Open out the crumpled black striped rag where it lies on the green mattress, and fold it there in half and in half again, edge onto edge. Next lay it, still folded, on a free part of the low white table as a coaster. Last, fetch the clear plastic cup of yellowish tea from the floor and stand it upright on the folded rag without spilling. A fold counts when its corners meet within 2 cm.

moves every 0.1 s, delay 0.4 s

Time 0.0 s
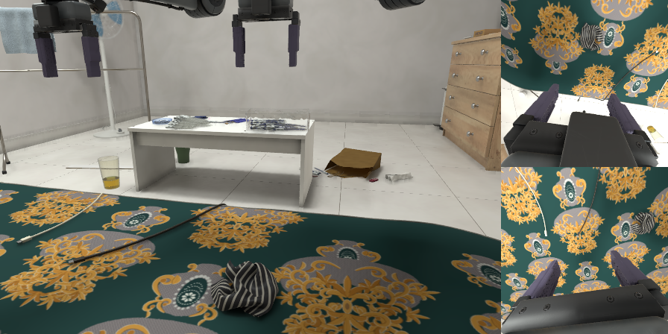C518 R410508429500600500596500472094e470461497 L507504425500600500404500528094e587461465

hold
B501495500
B503483500
B506467500
B508455499
B509450499
B508453499
B506462500
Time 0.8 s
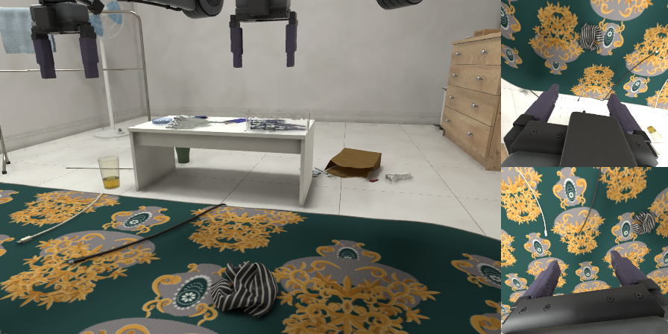C518 R408509429501600500596499472094e467461497 L505504425501600500404501528094e584461465

B504476500
hold
hold
hold
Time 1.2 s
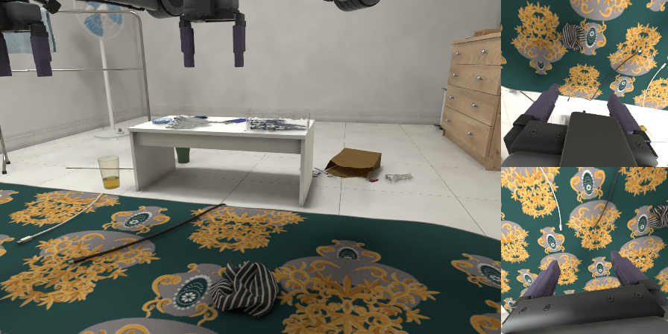C518 R382507432500600500596500472094e446461499 L479504428500600500404500528094e564461467

hold
hold
hold
hold
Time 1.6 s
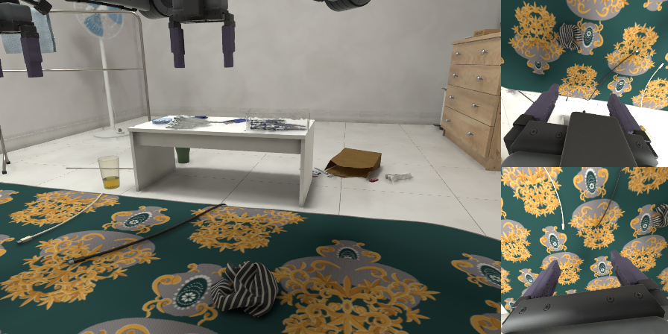C518 R381508432500600500596500472094e440461500 L477504428500600500404500528094e557461468

hold
hold
hold
hold
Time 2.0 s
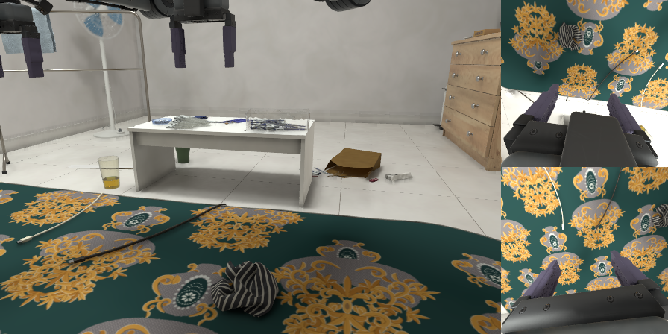C518 R380508432500600500596500472094e440461500 L477504428500600500404500528094e558461468

R500503500e500503500 L500503500e500503500
R500508500e500508500 L500508500e500508500
R501513500e500513500 L501513500e500513500
R500517500e500517500 L500517500e500517500
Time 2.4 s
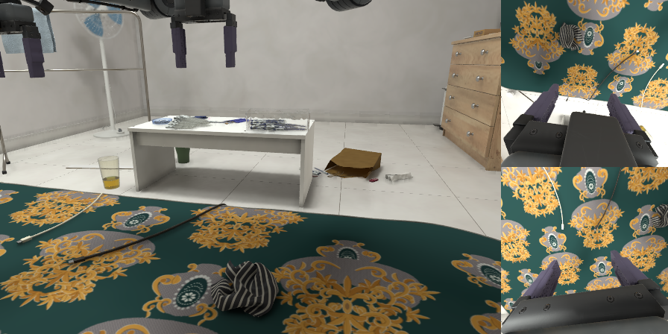C518 R380508432500600500596500472094e440461500 L477504428500600500404500528094e558461468

R500521500e500520500 L500521500e500520500
R500525500e500521500 L500524500e500521501
R500525500e501521500 L500525500e500521501
R500522500e500521500 L500522500e500521500
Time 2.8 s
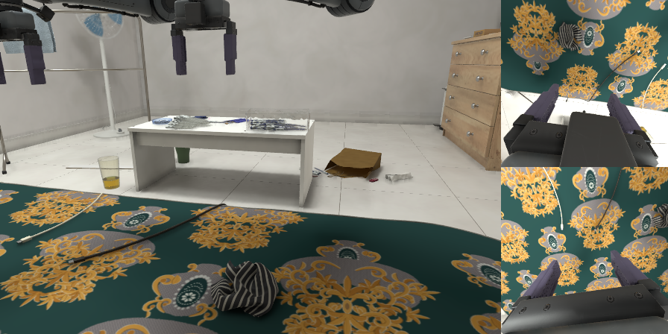C518 R381512432500600500596500472094e440464500 L477509428500600500404500528094e558464468

R500521500e500521500 L500521500e500521500
R500520500e500521500 L500520500e500521500
R500520500e500521500 L500520500e500521500
R500520500e500521500 L500520500e500521499
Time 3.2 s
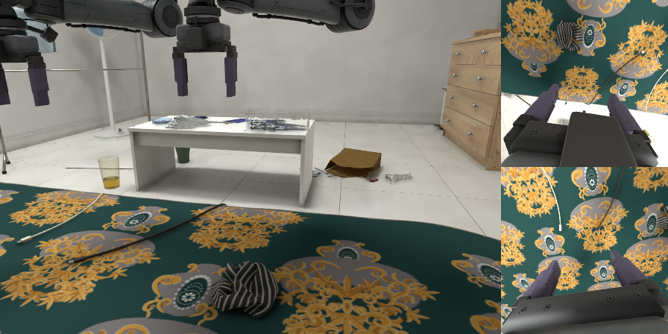C518 R380523432500600500596500472094e440473500 L477519428500600500404500528094e558473468

R500521500e500521500 L500521500e500521499
R500522500e500521500 L500522500e500521500
R500520500e500521500 L500520500e500521500
R500520500e500521500 L500520500e500521500
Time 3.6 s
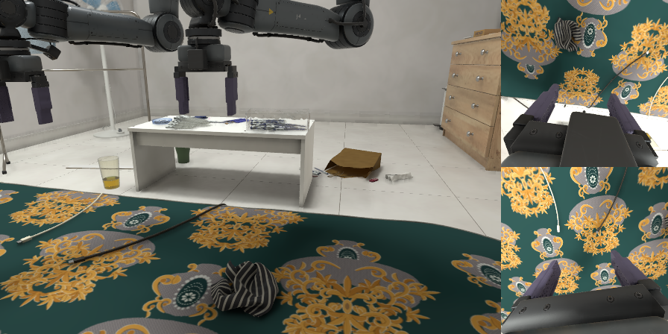C518 R380532432500600500596500472094e440482500 L477528428500600500404500528094e558482468

R500521500e500521500 L500521500e500521500
R500521500e500521500 L500521500e500521500
R500521500e500521500 L500521500e500521500
R500521500e500521500 L500521500e500521500
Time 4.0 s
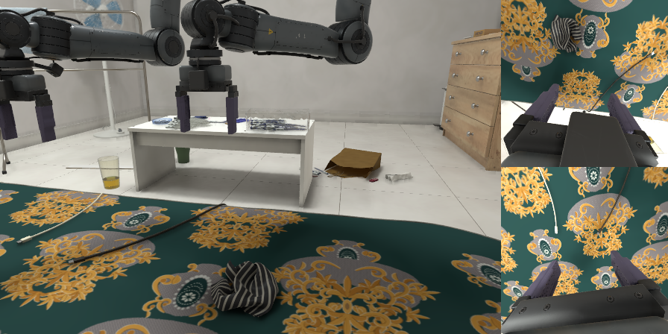C518 R380541432500600500596500472094e440491500 L477538428500600500404500528094e558492468

R500520500e500521500 L500520500e500521500
R500521500e500521500 L500521500e500521500
R500521500e500521500 L500521500e500521500
R500521500e500521500 L500521500e500521500
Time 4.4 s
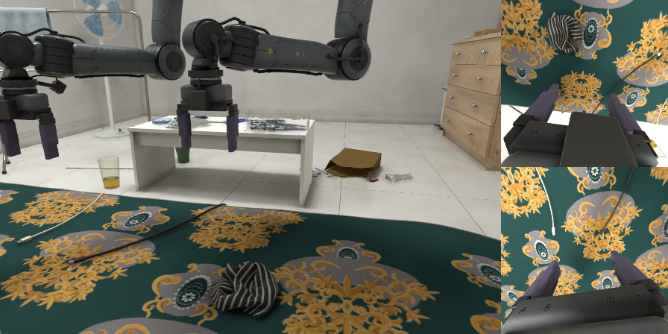C518 R380551432500600500596500472094e440501500 L477547428500600500404500528094e558501468

R500519500e500520500 L500519500e500520500
R500517500e500520500 L500517500e500520500
R500513500e499519500 L500513500e499519499
R500508500e499512500 L500507500e499512499
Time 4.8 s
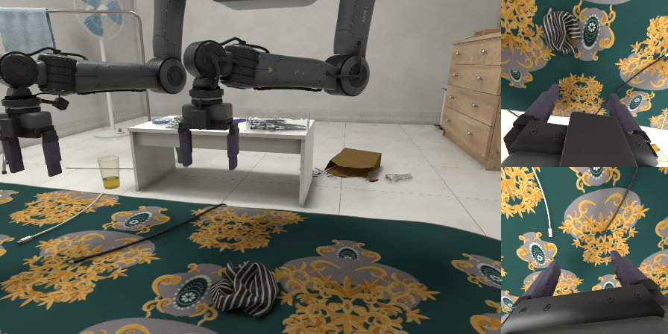C518 R380560432500600500596500472094e440510500 L477557428500600500404500528094e558510468

hold
L499501500
hold
hold
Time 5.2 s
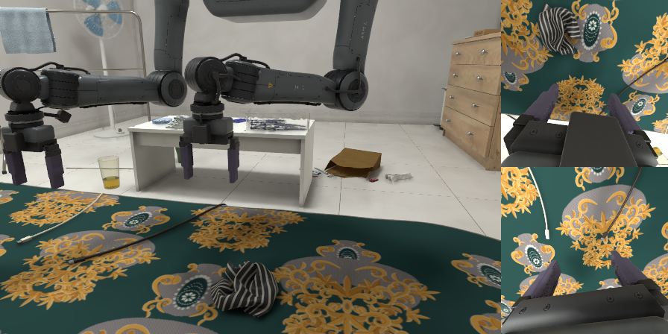C518 R381567432500600500596500472094e440519500 L477563428500600500404500528094e558519468

R502501500500499500460 L501501500500500500460
R511504497500497500460 L506503497500502500460
R523509493500493500460 L512505494500504500460
R536514488500489500460 L519507492500505500500
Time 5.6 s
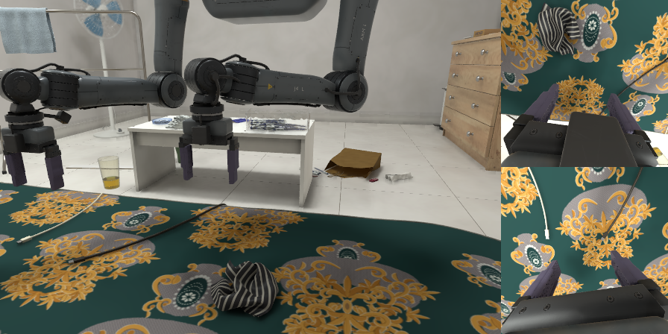C518 R380567432500600500596500472094e440520500 L477563428500600500404500528094e558520468

R546517485500486500467 L524509490500506500466
R551519484500484500500 L527510488500507500500
R552519483500483500500 L526511488500508500500
R551519483500483499500 L525511488500508500500
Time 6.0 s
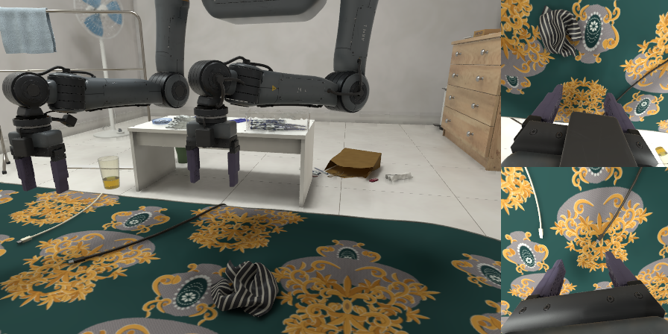C518 R387570430500600500598500480068e442520501 L480565426500600500405500532073e559520469

R550519483500483499500 L524510487500508500500
R551519483499483500500 L525510487500508500500
R552520483499483500500 L526511488499508500500
R552520483500483499500 L527511488499507499500
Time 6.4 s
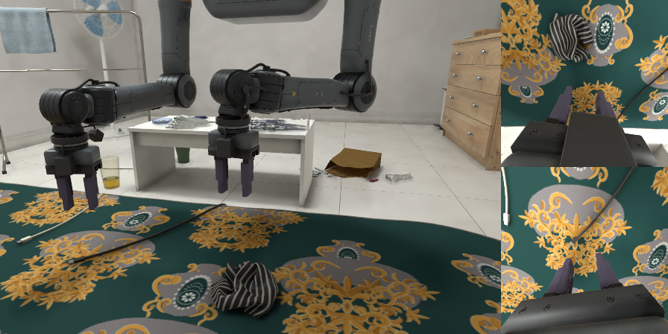C518 R410578423500600501600500504043e446520505 L492569421500600500409500542046e565521473

R552519483500483499500 L527510488500507499500
R551518482500483500500 L525510487500508500500
R550518482499483500500 L524510488500508500500
R551519483499483499500 L525510488500508500500
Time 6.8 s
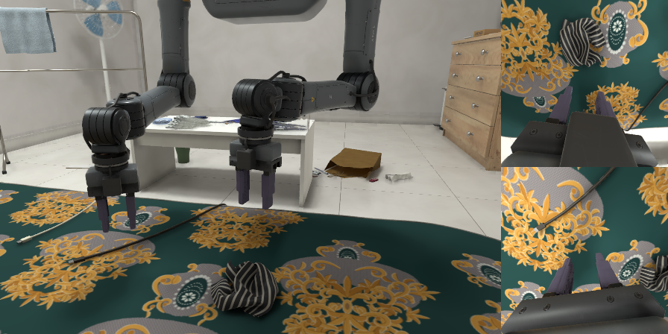C518 R432587415500600500595500530043e447520505 L503574416500600500415500553046e569520477

R552519484500484499500 L526510488500507500500
R549518484500485500500 L526510489500507500500
R544518485500486500500 L524509488500507500500
R533518489500489499500 L522509488500505500500
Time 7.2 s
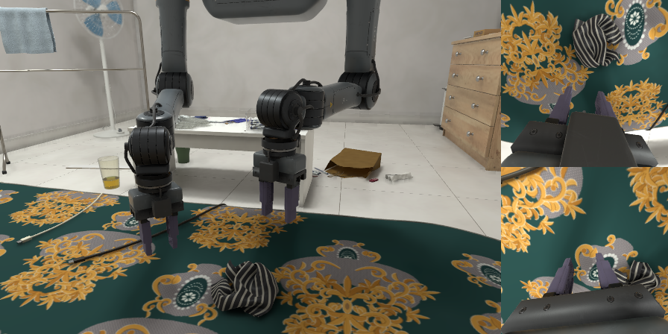C518 R455595408500600500584500554043e447520497 L514578410500600500422500563046e571520481

R522518492499493499500 L520509490499503500500
R510519497 L518508491
R502518501500499500500 L516507493
R500511501 L509504496
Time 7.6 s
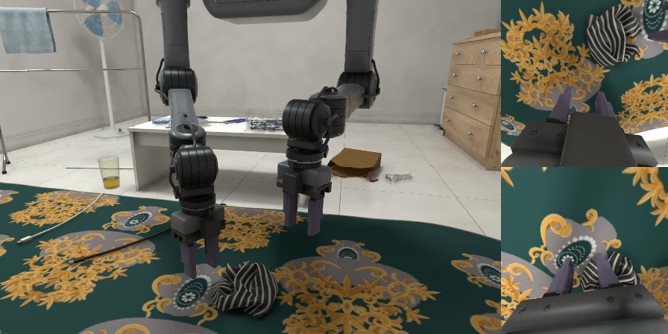C518 R475603401500600501570500571043e452517484 L525583405500600501429499571046e570520483

hold
R499502500 L501500499
hold
hold
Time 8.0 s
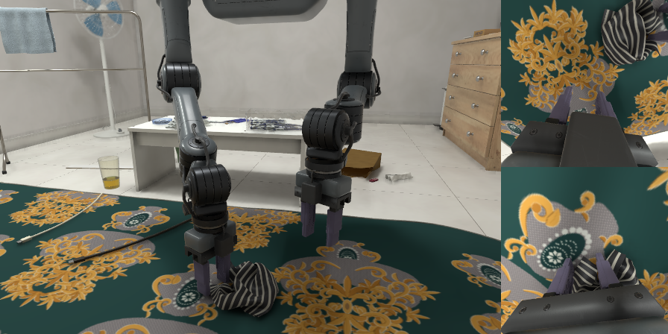C518 R479611400500600500567500574043e455514476 L533586401500600500430500572046e571520483

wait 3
R500502500500500500490
R500501501
R500501501499501501480
hold
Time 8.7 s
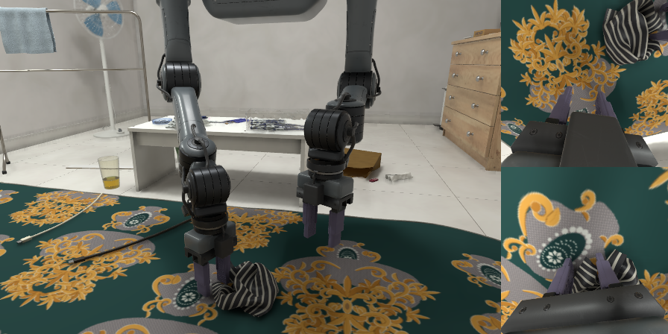C518 R480611400501600500567499575043e455514476 L533586401500600500430500572046e571520483

R501501502500500500471
hold
R499502501500500501491
R499502500500500501493
R499502501
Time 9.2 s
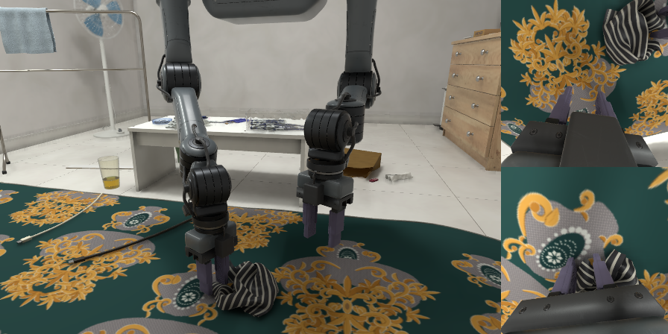C518 R480611400500600500567500574026e455514476 L534586401500600500430500572046e571520483

R499502501500501500497
hold
hold
hold
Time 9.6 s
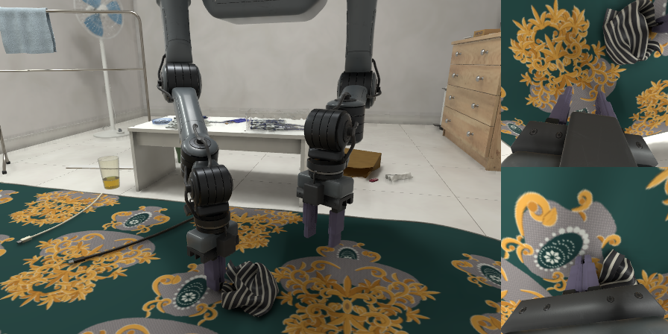C518 R480611400500600500567500575004e456514477 L533586401500600500430500572046e571520483

hold
R493495502 L491501503501508500500
R487488503 L482501505501517500514
R481485503501499497500 L472502507500523500500
R477485502501498494500 L466503509500527500500
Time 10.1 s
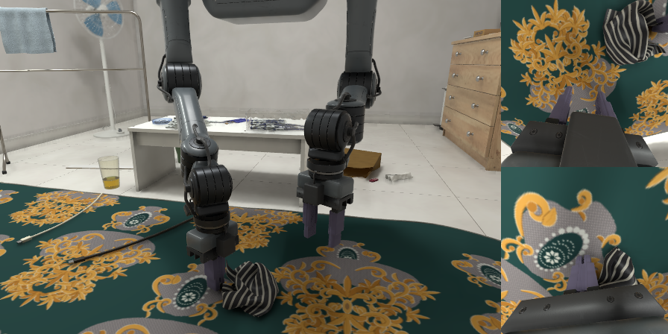C518 R480611400501600500567500574002e456514477 L533586401500600500430500572046e571520483

R476489501501497489500 L463503509500529500500
R476493501501496485500 L462503509500529500500
R477495502502495484500 L463503509500529500500
R477496502502495484500 L463503510500529500500
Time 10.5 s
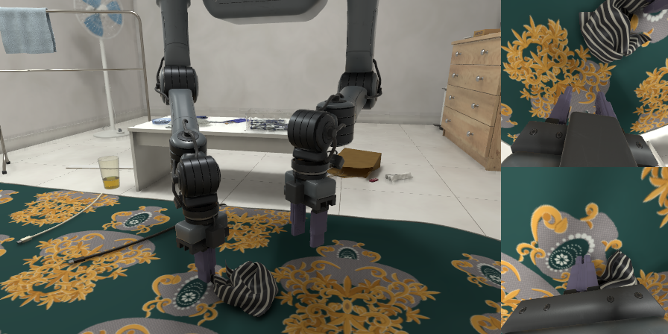C518 R475606401504600501566497575002e453516481 L525587404500600500452500588046e570520480

R477495502501496485500 L462503510501529501500
R478495503501496485500 L463503509501527501500
R482496503502496488500 L470502508500521500500
R487497501501497491500 L479502505500515500500
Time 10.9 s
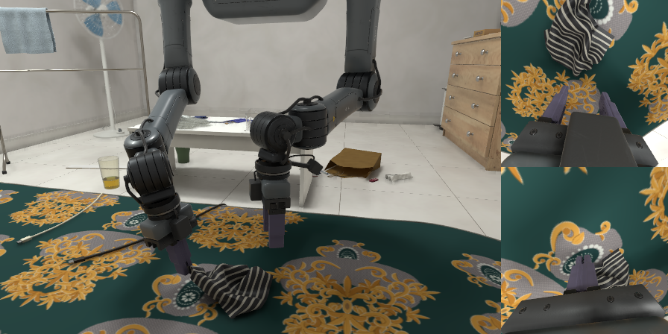C518 R464603402525597503559482579002e453517484 L508588408501600500496500600060e568521473

R494498500 L491501503500508501500
L499500501
R503500501501500500500 L503500501500500500500
hold
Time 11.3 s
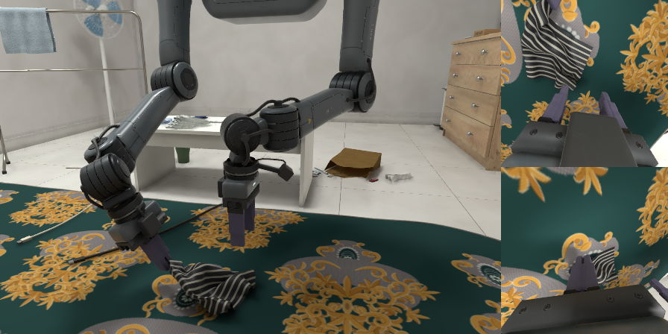C518 R455601403544590507550470581002e452514476 L494589412501600500532500595060e563520465

hold
L498500499
hold
R499500500 L499500500
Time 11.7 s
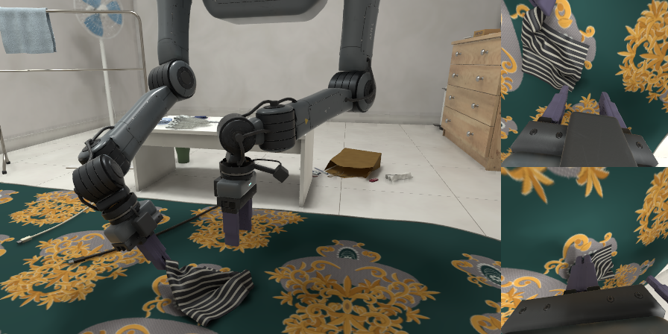C518 R455601404546589508548468582002e451513474 L493589412500600500536500593060e562520464

hold
hold
hold
L499500499
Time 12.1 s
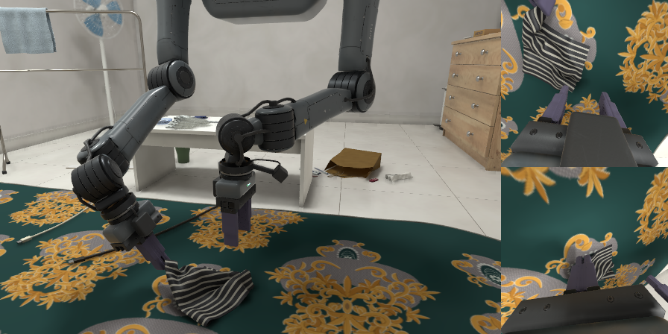C518 R454600403546589508548468582002e451513474 L492589412500600500536500593060e562520464

hold
hold
hold
hold
hold
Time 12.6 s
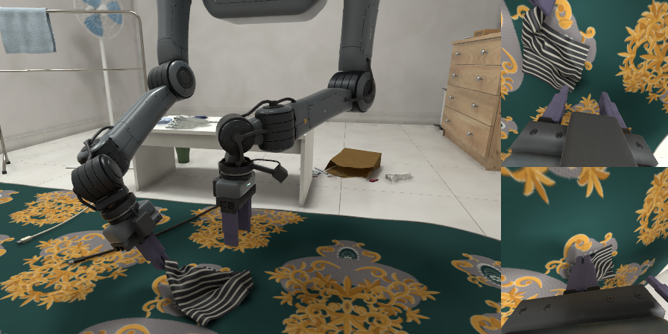C518 R454600403546589508548468582002e450513474 L492589412500600500536500593060e561520464

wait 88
R497502499502500493500 L492505500500505500473
R495504499504499486500 L482510501500509500500
R493502496505499485500 L470514500500508500500
R492500495505499486500e461474466 L463517500500506501500
R493501495504500489500e470474470 L467518501
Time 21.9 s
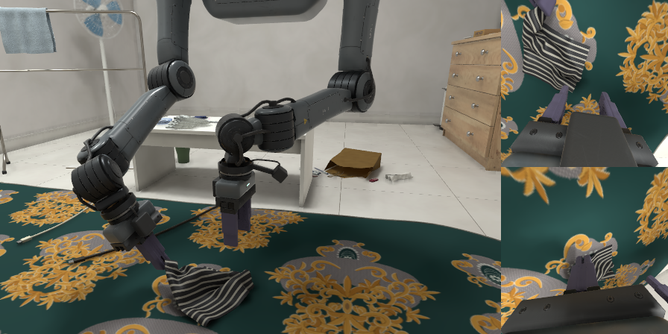C518 R454601403547588508548467581002e450513474 L492590412500600500537500593060e561520464

R497502498503500493500e486479477 L475518503500501500500
R505501503503499495500e497486484 L484519504
R506500505502499497500e500493491 L492521502
R503499503e500497497 L496521500
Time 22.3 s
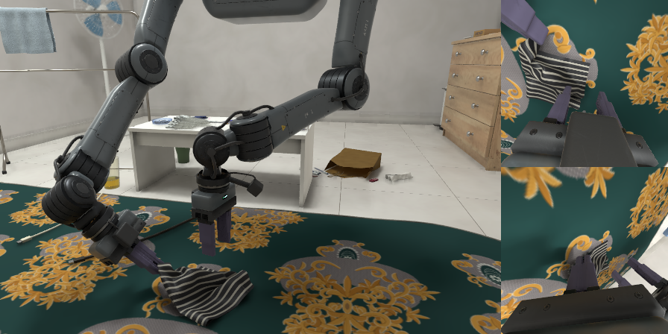C518 R451602402565575514538452579002e436505460 L479597412500600500547500588043e554518455

L497519499
L497515498
L499508499
hold
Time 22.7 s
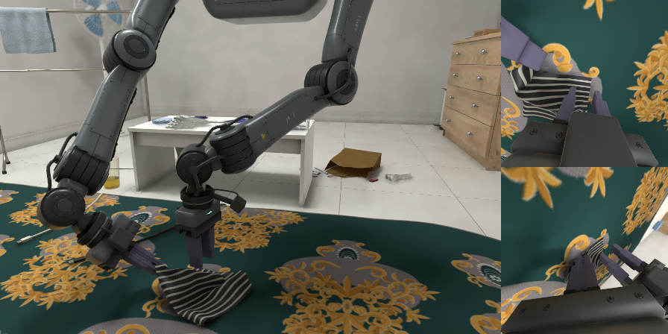C518 R452602402570569516535447577002e432498453 L472606413501600500547499588033e545514449

hold
hold
hold
hold
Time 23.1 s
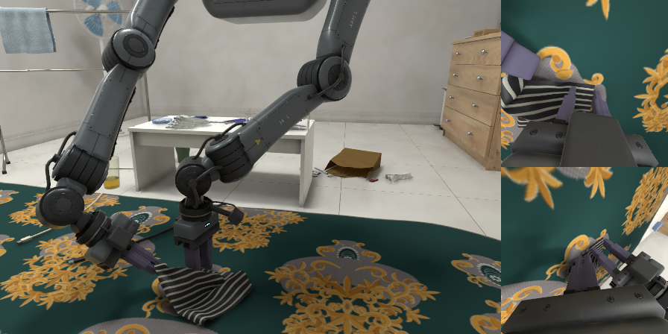C518 R451602402570570517535447577002e432498453 L471611412500600500547500588033e541512447

hold
R500500500
hold
hold
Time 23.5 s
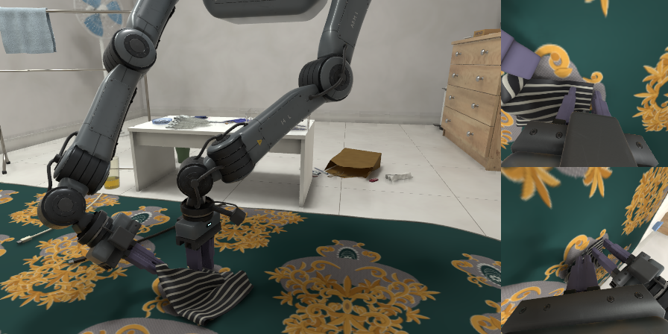C518 R452602402570570517535447577002e432498453 L472611413500600500547500588033e541512447

hold
L499500500
hold
hold
hold
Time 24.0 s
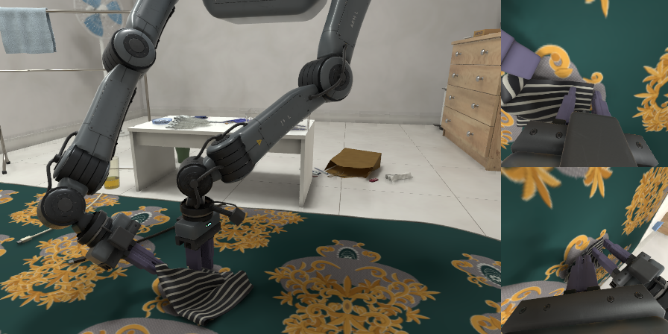C518 R452602402570570516535447577002e432498453 L472611413500600500547500588033e541512447

hold
hold
hold
hold
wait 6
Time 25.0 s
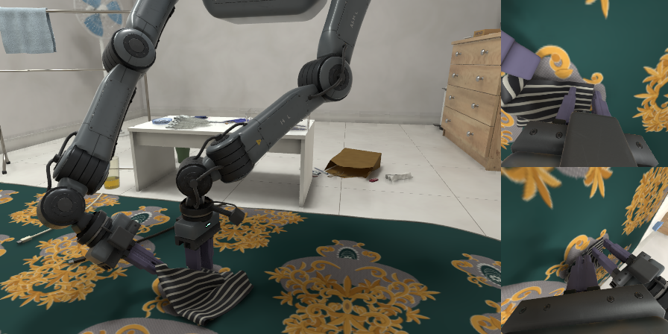C518 R452602402570570516535447577002e432498453 L472611412500600500547500588033e541512447

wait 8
Le500498494
Le500497490
Re500500500 L497498499500498500500
L492496499500495501500
L489499501500495501500
L488502501
L492502500
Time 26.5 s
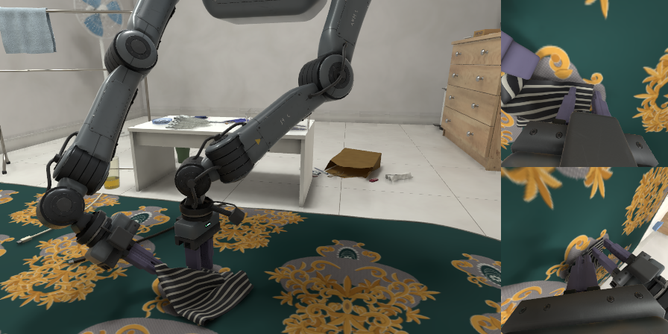C518 R452602402570570516535447577002e433498453 L471611412500600500547500588033e541511445

hold
hold
hold
hold
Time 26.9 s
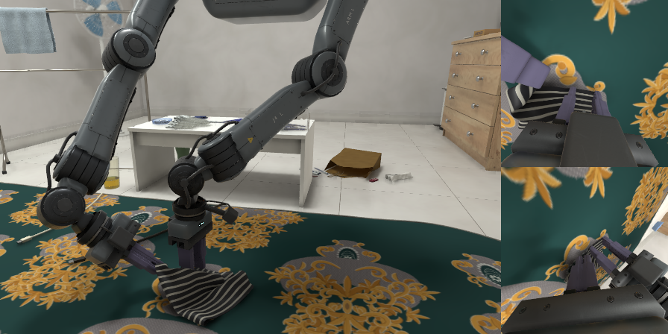C518 R452602402570570517535447577002e432498453 L467610413499600500542500591033e537510445

hold
hold
L500500501
hold
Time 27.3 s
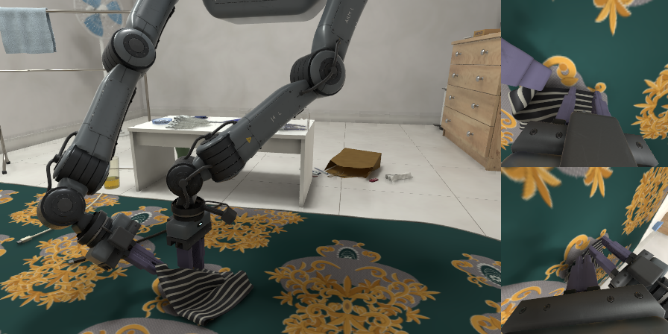C518 R452602402570570517535447577002e432498453 L467611412499600500542500591033e536509444

hold
hold
hold
hold
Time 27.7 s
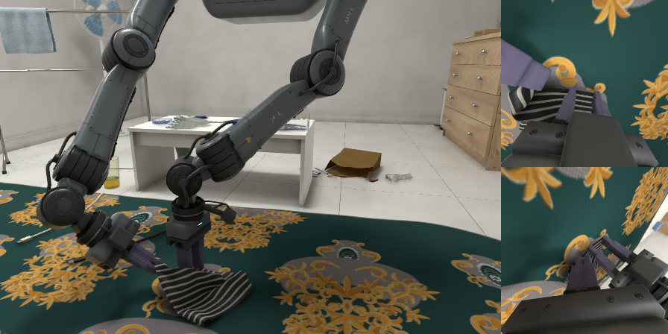C518 R452602402570570517535447577002e432498453 L467611413499600500542500591033e537509444

L500500500
hold
hold
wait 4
L500501500
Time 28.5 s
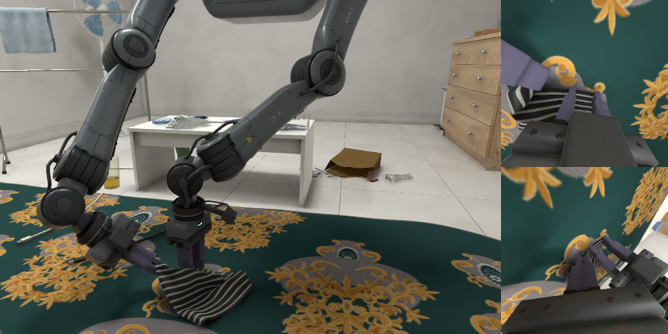C518 R452602402570570517535447577002e432498453 L467611413499600500542500591033e537509444

L500502500
hold
L500501500500500500490
L500502499
L499502498500500500490
hold
L499501497
L499501497500500500490
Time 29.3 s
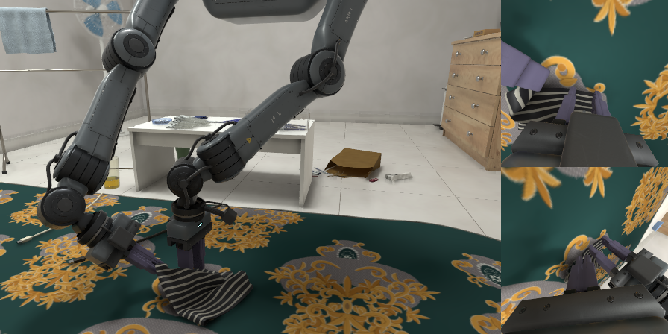C518 R452602402570570517535447577002e432498453 L467611413499600500542500591033e536509444

L499502498500500500490
L500502499500500500490
L500501500500500500490
L500501501500500500493
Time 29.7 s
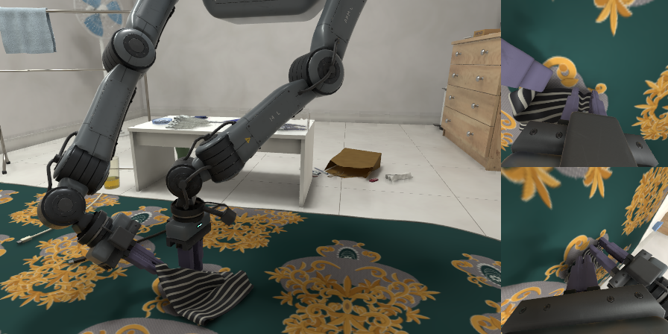C518 R452602402570570517535447577002e432498453 L467611412500600500542500591023e536509444

hold
hold
hold
hold
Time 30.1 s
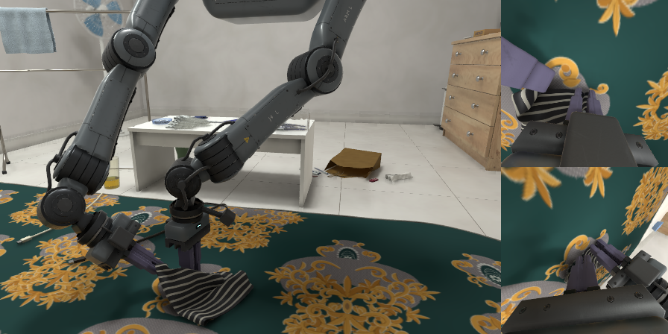C518 R452602402570570517535447577002e432498453 L466611411500600500542500591013e535508443

hold
L501502501501500500497
hold
hold
R499499494499503504500e518517514 L505496495499502500500
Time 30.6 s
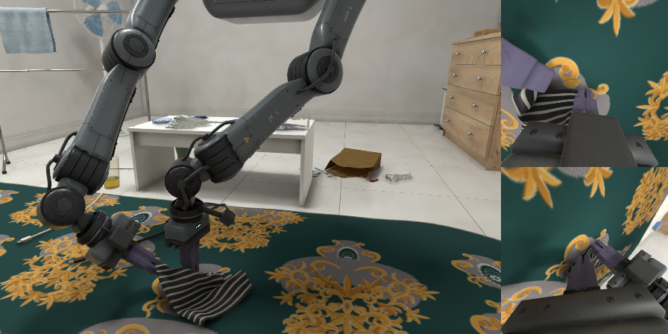C518 R452602402570570517535447577002e432498453 L466611411500600500542501591003e535508444

R498497488499505509500e532525524 L509491488499504500500
R500495487498507512500e534521522 L513488484499506500500
R499493480497509515500e533515519 L516485478499507500500
R497491476497511517500 L516482473499509501500
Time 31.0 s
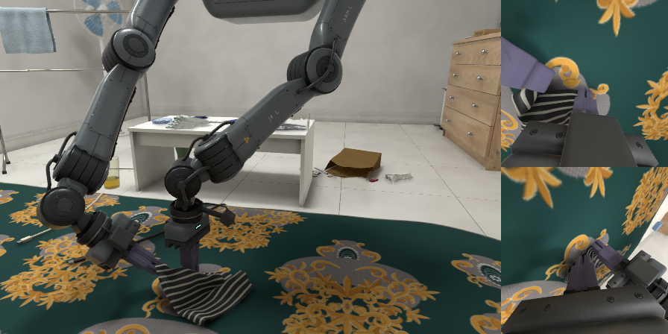C518 R452602402570570517535447577002e432498453 L466611411499600500542500591002e534508443

R495490474497511518500 L514481471498511501500
R496488474497510517500 L513481469498514501500
R498485475497510516500 L511479466497519501500
R500482476497510515500 L510477463497523501500
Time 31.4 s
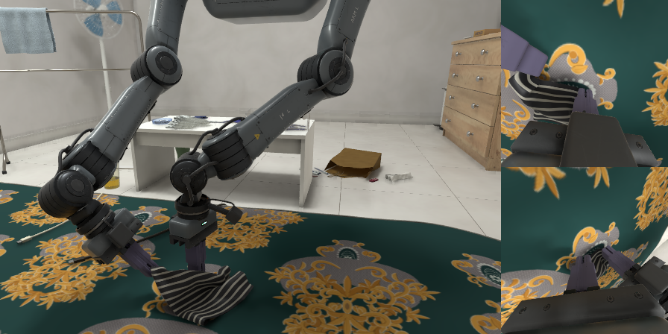C518 R450600396557582508551457574002e446507462 L471606405499600499550501587002e541509441

R501481475497509515500 L509476461496524502500
R501480476497508514509 L510475462496524502500
R503477479497508513500 L510473465496525502500
R505474484498507511500 L509470469497525502500
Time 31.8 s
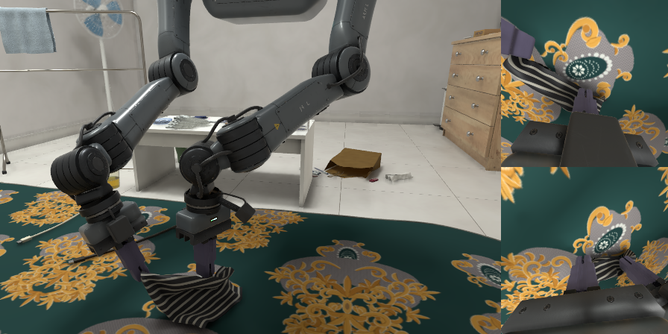C518 R449594385535594497571476566003e454510467 L477597391497600495568505573002e547508434

R507471488499505508500 L509468473497525501500
R508470489499504507500 L509467476496524501500
R508470490499504506500 L508468477496523502500
R507474492500503505500 L508472479497521501500
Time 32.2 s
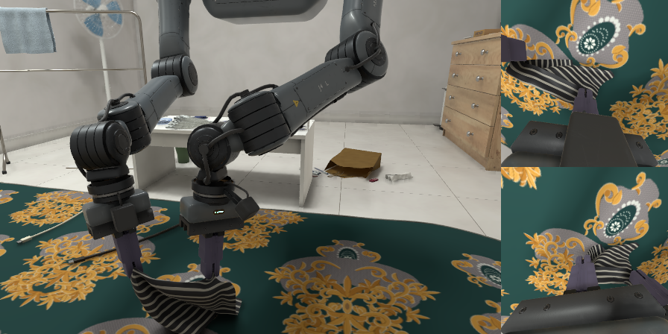C518 R450585374513599489583495556003e454510468 L482586374492599491590511543002e552502423

R506480493500502504500 L506479484498516501500
R503487496500502503500 L503487491499510501500
L501494497
R499500501500500500500
